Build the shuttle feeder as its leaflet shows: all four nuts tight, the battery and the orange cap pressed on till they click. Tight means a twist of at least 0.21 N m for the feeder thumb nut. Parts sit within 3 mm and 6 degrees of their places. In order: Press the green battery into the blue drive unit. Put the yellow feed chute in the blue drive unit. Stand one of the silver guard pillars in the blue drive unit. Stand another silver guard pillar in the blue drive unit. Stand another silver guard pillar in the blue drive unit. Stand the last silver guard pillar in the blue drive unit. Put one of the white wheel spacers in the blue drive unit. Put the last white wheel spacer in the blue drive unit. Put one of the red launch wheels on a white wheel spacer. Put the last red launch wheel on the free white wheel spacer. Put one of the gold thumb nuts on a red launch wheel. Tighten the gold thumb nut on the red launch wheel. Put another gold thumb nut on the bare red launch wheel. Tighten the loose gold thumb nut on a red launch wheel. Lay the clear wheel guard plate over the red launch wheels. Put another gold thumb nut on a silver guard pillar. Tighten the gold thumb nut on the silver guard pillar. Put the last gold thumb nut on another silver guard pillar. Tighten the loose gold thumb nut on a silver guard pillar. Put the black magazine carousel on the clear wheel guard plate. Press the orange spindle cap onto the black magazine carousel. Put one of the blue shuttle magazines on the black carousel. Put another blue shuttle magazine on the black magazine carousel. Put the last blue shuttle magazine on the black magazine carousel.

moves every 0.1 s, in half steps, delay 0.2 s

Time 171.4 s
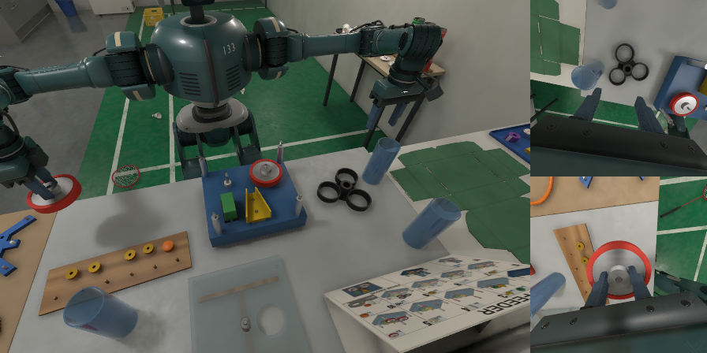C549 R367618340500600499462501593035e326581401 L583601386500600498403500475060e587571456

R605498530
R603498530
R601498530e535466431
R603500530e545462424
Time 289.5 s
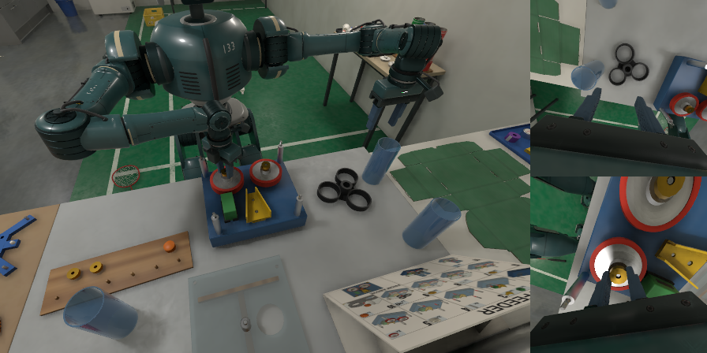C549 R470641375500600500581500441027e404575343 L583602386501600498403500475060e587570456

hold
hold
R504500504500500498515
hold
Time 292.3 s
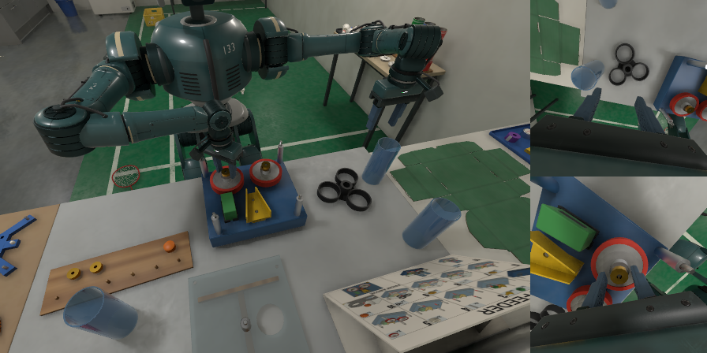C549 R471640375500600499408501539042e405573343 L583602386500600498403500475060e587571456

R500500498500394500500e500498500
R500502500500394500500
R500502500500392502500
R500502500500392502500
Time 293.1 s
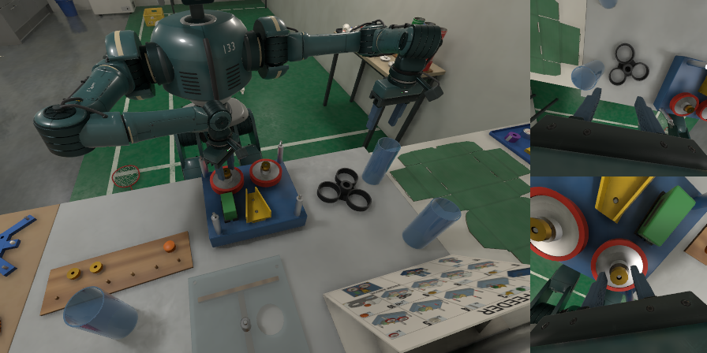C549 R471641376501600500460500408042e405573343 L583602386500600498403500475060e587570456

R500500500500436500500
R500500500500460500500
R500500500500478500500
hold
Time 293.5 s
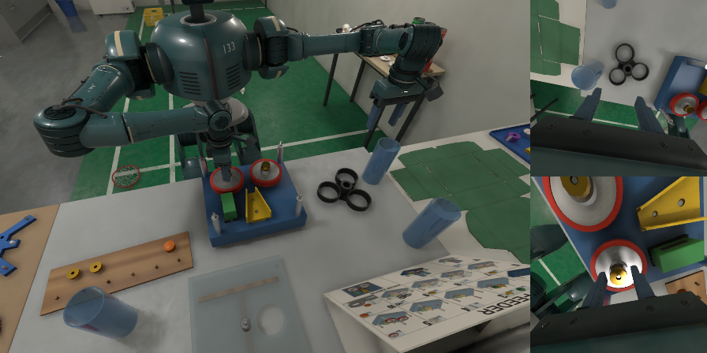C549 R471641376500600500516500401042e405573343 L583602386500600498403500475060e587570456

hold
hold
R500500500500500500493
hold
R500500500500500500493
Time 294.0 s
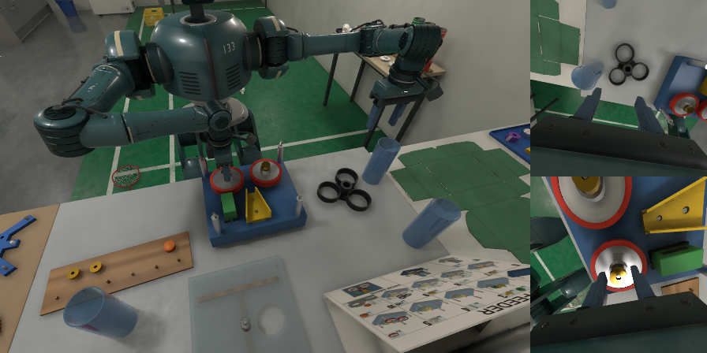C549 R471641376500600500522500402042e405573343 L583602386500600498403500475060e587570456

hold
R500500500500500500493
hold
hold
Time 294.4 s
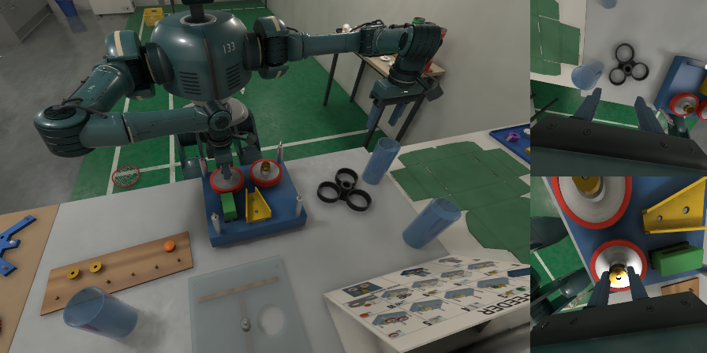C549 R471641376500600500522500402030e405573343 L583602386500600498403500475060e587570456

hold
R500500500500500500493
R500500500500500500504
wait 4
R500500500500526500500e500492500
R500500500500556500500
R500500500500582500500
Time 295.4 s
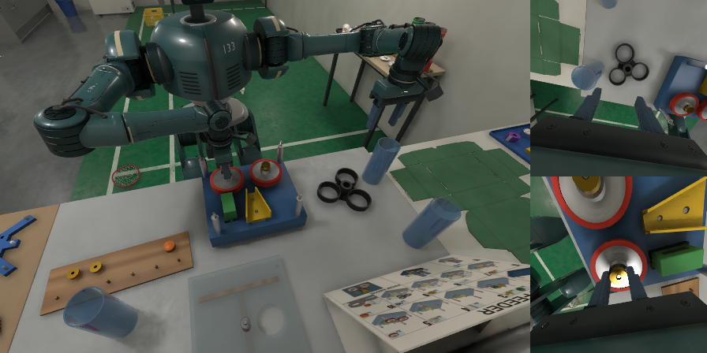C549 R471641376500600500520500402029e405573343 L583602386500600498403500475060e587570456

R500500500500600500500
R500500500500608500500
R502500502500610500500e502498500
R500500502500610500500e500496500
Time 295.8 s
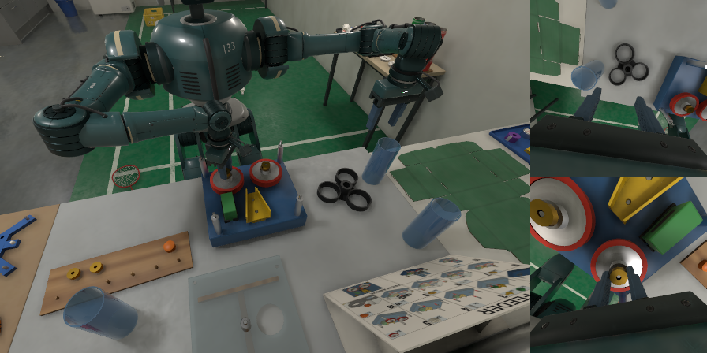C549 R471641376501600500459500409029e405573343 L583602386500600498403500475060e587570456

R500500502500610500500e500498500
R500500502500608500500
R502500504500608500500
R502500502500610500500
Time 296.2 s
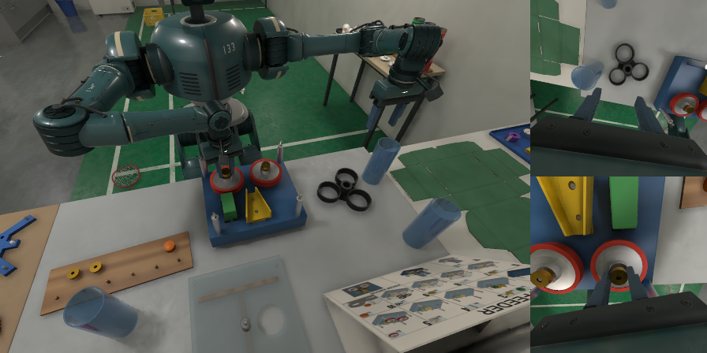C549 R471641375500600499410500456029e405573343 L583602386500600498403500475060e587571456

R502500502500608498500
R504500502500610498500e500498500
R504500504500610498500e502496500
R504500502500610498500
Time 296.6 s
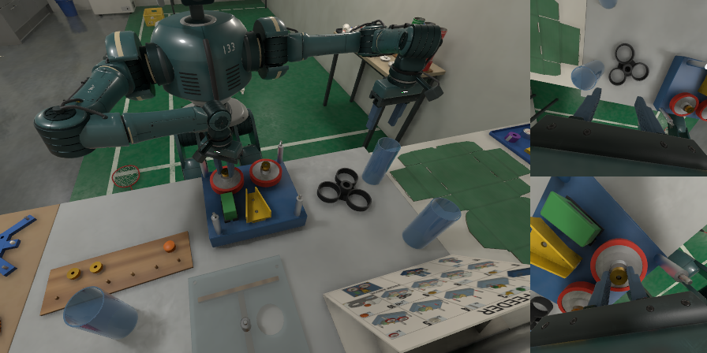C549 R471641375500600499409500542029e404574343 L583601386501600498403500475060e587571456

R502500500500608498500
R500502500500608498504
R500502500500610500500
R500502500500610500500e500500500
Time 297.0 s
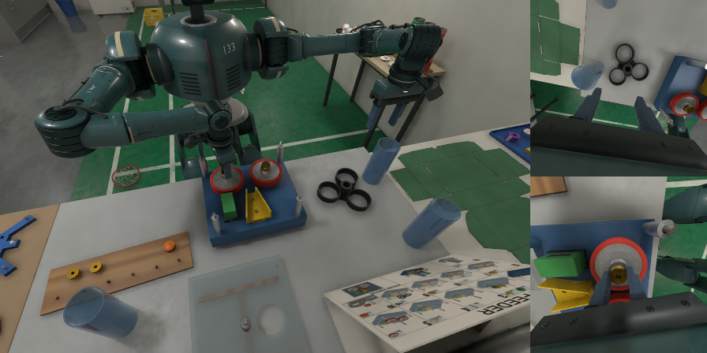C549 R471641375500600499457500590027e405574343 L583601386500600498403500475060e587571456

R500502500500610500500e500498500
R500500502500608500500
R500500502500608500500
R500500502500610500500
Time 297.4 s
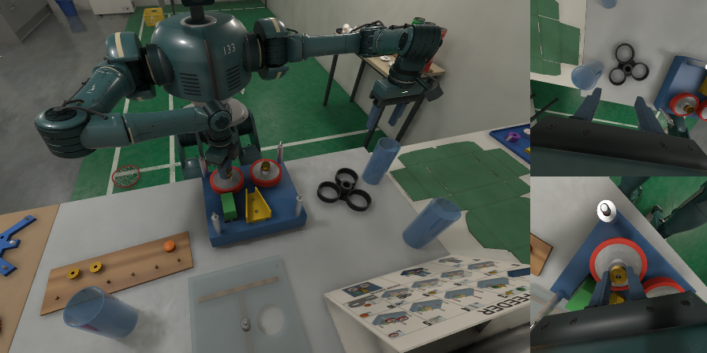C549 R471641375499600500543500590027e405574343 L583602386500600498403500475060e587571456

R500500502500610500500
R502500502500610500500
R502500502500608500500e502498500
R502500502500608500500e502496500
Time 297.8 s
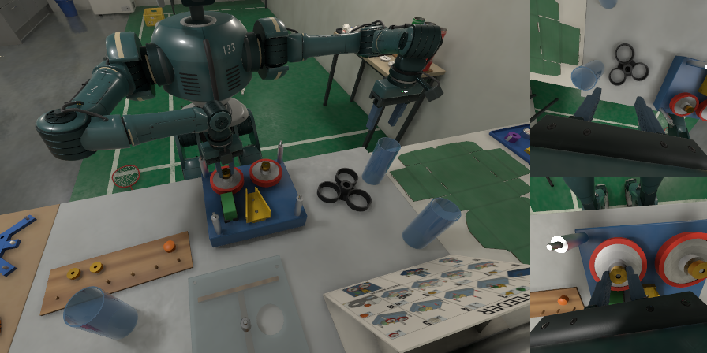C549 R471641375499600500591500542027e404575343 L583602386500600498403500475060e587571456

R502500502500606500500e502500500
R502500502500592500500e502502500
R504500502500574500500
R504500502500550500500
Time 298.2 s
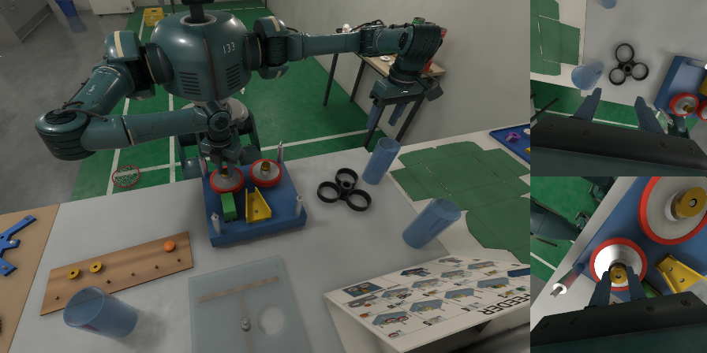C549 R471641375500600500594500466027e404575343 L583601386501600498403500475060e587571456

R504500502500530500500
R504500502500514500500
hold
hold
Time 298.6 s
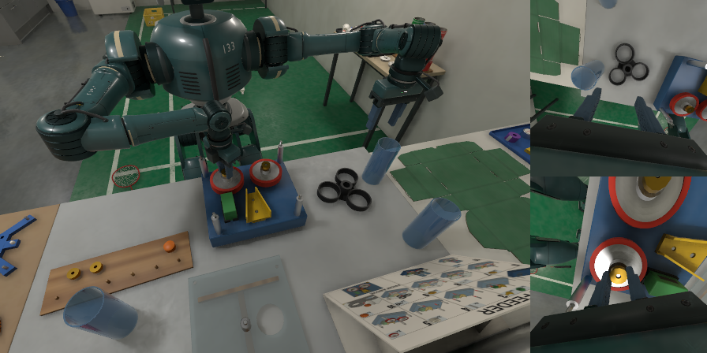C549 R471641376500600500572500431027e404576343 L583602386501600499403500475060e587570456

R504500502502500498515
hold
hold
R502500500500498500500
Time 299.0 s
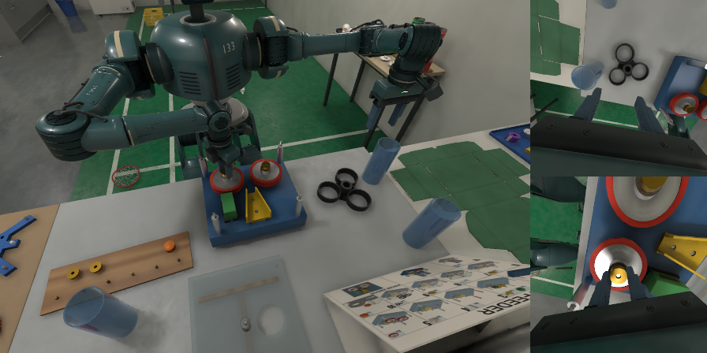C549 R471641376500600500571501430027e404576343 L583601386501600498403500475060e587570456

R500500500500492500500
R500500500500456500500
R500502500500416500500
R500502498500396500500
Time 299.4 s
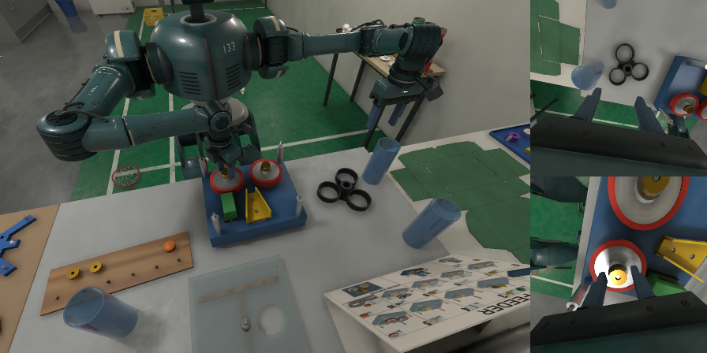C549 R471641376500600501573500431042e404576343 L583602386500600498403500475060e587570456

R500502498498394500500
R498500500498394500500
R498500502500392500500e500490500
R500500500500392500500
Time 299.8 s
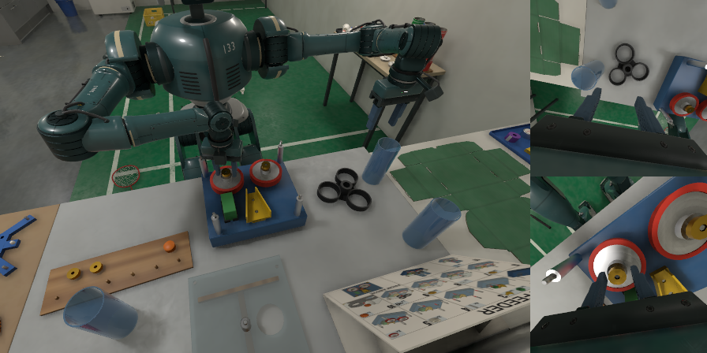C549 R471641375500600500600500501042e404576343 L583602386500600498403500475060e587570456

R500498498500392500500
R500498500500392500500
R500498500500392500500
R500500500500392500500
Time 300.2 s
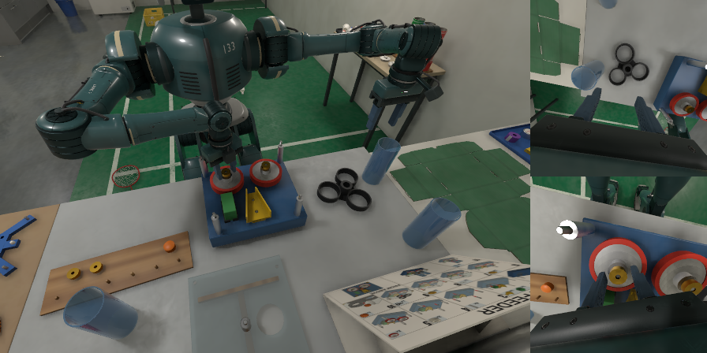C549 R471641375499600500570501571042e405575343 L583602386500600498403500475060e587570456

R500500500500392500500
R500500500500392500500
R500500500500394500500e498492500
R500500500500394500500e498490500
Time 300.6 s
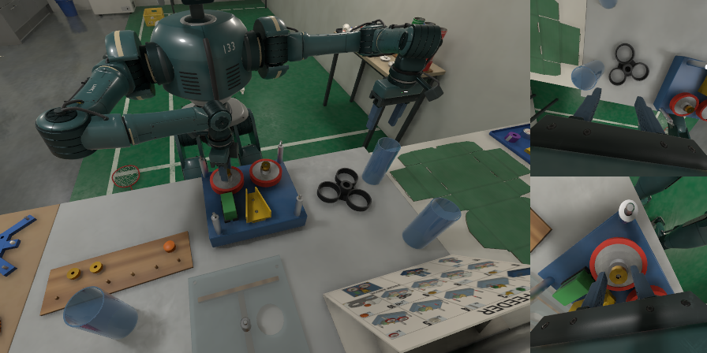C549 R471641375499600500509501600042e405574343 L583602386500600498403500475060e587570456

R500500502500392500500
R500498500500392500500
R500500500500392500500
R500500500500392500500
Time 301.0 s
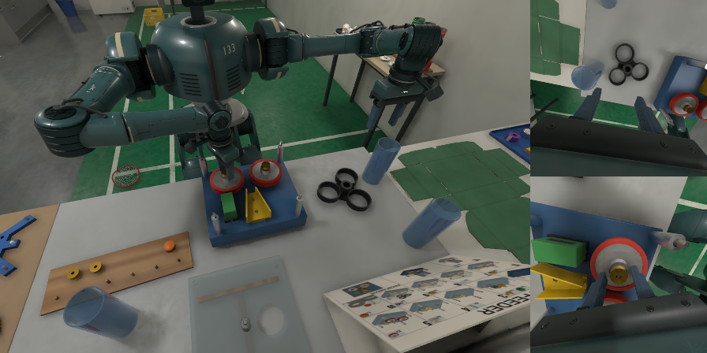C549 R471641375500600499430501571042e405573343 L583601386500600498403500475060e587571456

R500500500500392500500
R498500500500392500500e498494500
R498500500500394500500e498492500
R500500500500394500500e500494500
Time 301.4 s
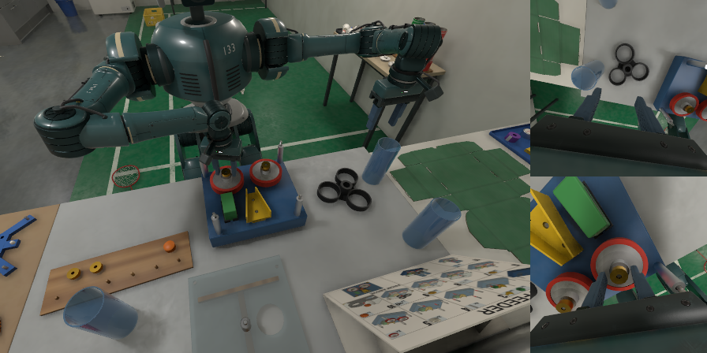C549 R471641375501600499400501501042e404574343 L583602386500600498403500475060e587571456

R500500500500392502500
R500500500500392502500
R500500500500392500500
R500500500500392500500
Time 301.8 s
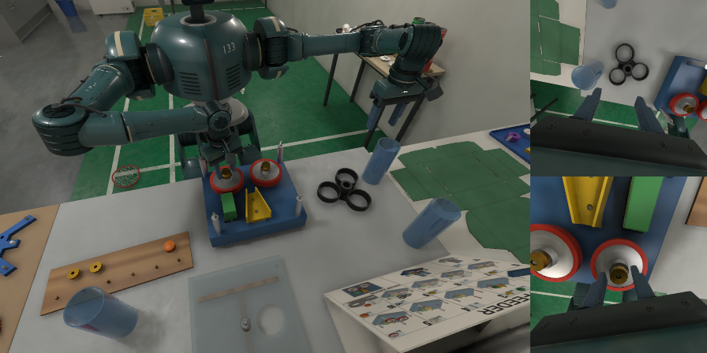C549 R471641376501600500422501438042e404572343 L583601386500600498403500475060e587571456

R500500500500396500500
R500500500500414500500
R500500500500438500500
R502500500500462500500
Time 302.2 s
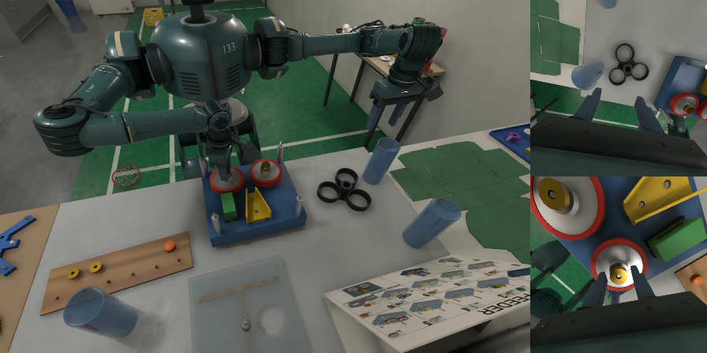C549 R471641376500600501496501400042e404573343 L583602386500600498403500475060e587571456

R502500500500478500500
hold
hold
hold
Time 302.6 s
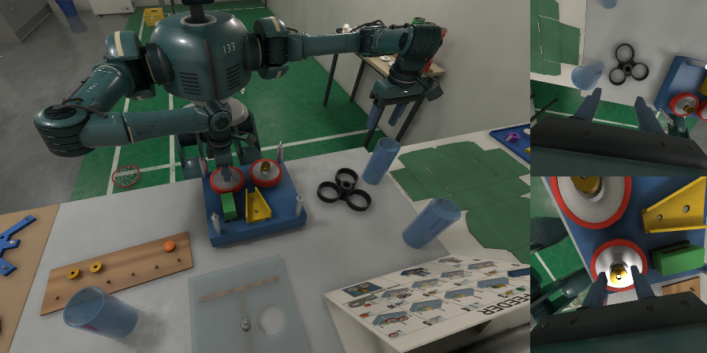C549 R471641376500600501521501402042e405573343 L583602386500600498403500475060e587571456

R500500500500500500493
hold
hold
R500500500500500500493
hold
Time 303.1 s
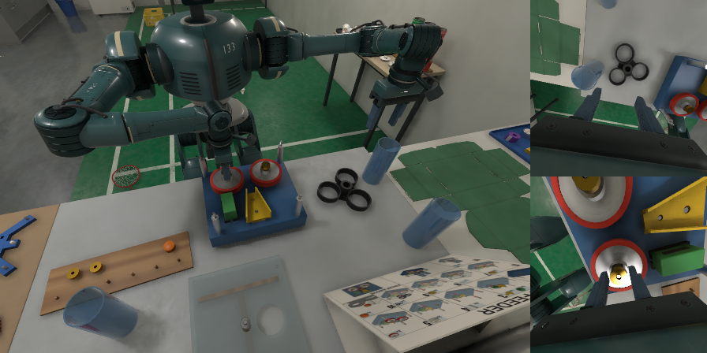C549 R471641376500600501522501402035e405573343 L583602386500600498403500475060e587571456

R500500500500500500493
hold
hold
hold
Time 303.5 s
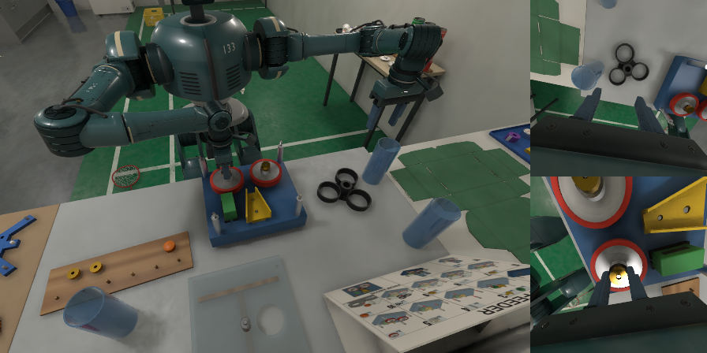C549 R471641376500600501522501402029e405573343 L583602386500600498403500475060e587571456

hold
R500502500500526500500e500494500
R500502500500556500500e500494500
R500502500500582500500e500498500
R500502500500600500500
R500502500500608500500
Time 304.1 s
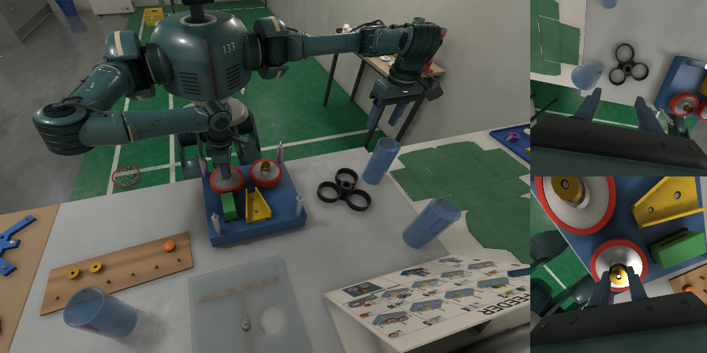C549 R471641376500600501496501400029e405572343 L583601386500600498403500475060e587571456

R500502500500610500500
R500502500500610500500
R500502500500608500500e500498500
R502502500500608500500
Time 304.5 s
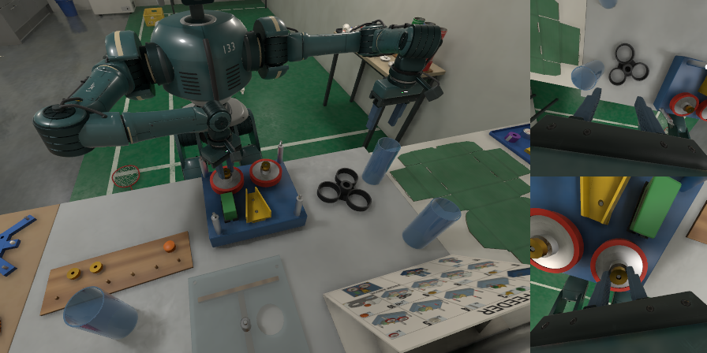C549 R471641375501600500434500425029e404573343 L583602386500600498403500475060e587571456

R502502500500610500500
R502500500500610500500
R502500502500610500500
R502500502500610500500e502500500
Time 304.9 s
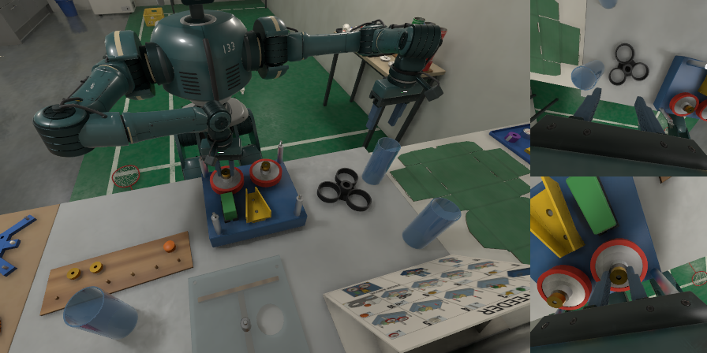C549 R471641375500600500400500504029e404573343 L583601386501600498403500475060e587570456

R502500500500610498500e502498502
R504500500500608498500e500500500
R504500500500608500500e502502500
R504500500500610500500
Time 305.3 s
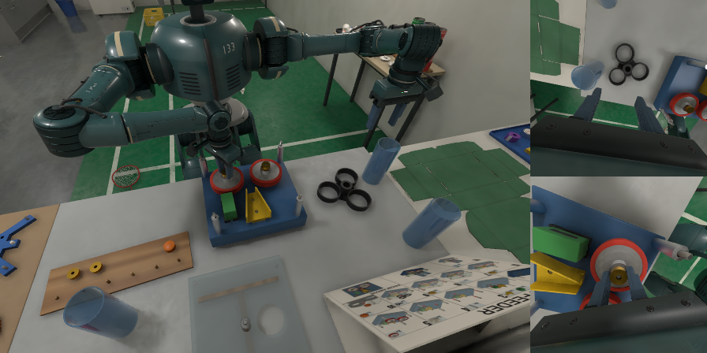C549 R471641375500600499433500574029e404573343 L583602386501600498403500475060e587571456

R504500500500610498500
R504500498500610498500
R500502498500610500500
R500500500498610500504
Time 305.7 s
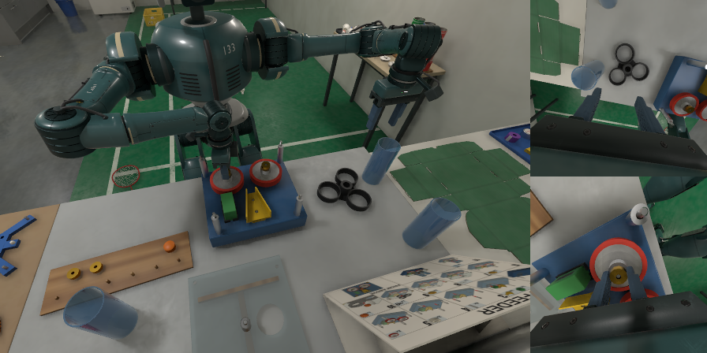C549 R471641375500600500505500600028e404574343 L583602386500600498403500475060e587571456

R500500500500610500500e500498500
R500500500500608500500
R500502500500608502500
R500502502500610500500
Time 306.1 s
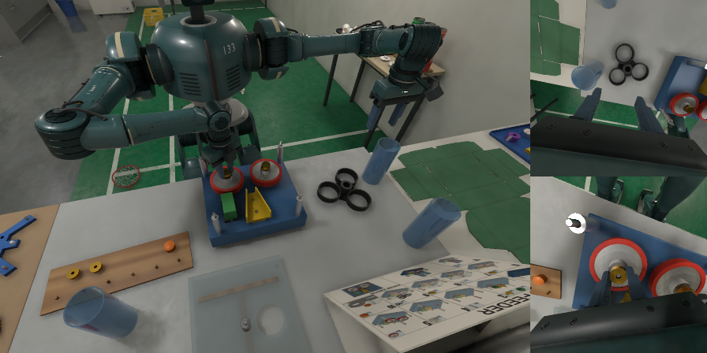C549 R471641375500600500575500566027e404575343 L583601386500600498403500475060e587571456

R500502502500610500500
R500502502500608500500
R500502502500606500500e502498500
R500502502500592500500
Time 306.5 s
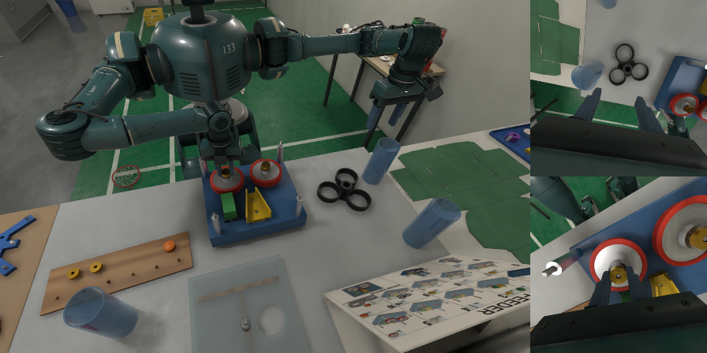C549 R471641375500600500600500494027e404576343 L583602386500600498403500475060e587571456

R500502502500574500500
R502502502502550500500
R502502502502530500500
R502500502500514500500
